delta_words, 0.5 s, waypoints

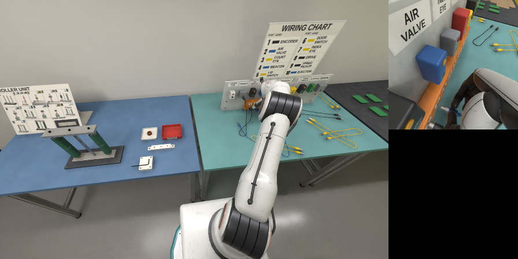R 461 704 805, -33 89 32, 94 31 11, 0, tips 25 50 155, 26 80 157, 9 62 96, -14 59 86, -30 57 77. Base. Head -8 49. Camera 1594, 0 75 66, 100 0 0

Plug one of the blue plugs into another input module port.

R right 1 away 4t500502499i500496498m500500500r500500500l500500500 E501500
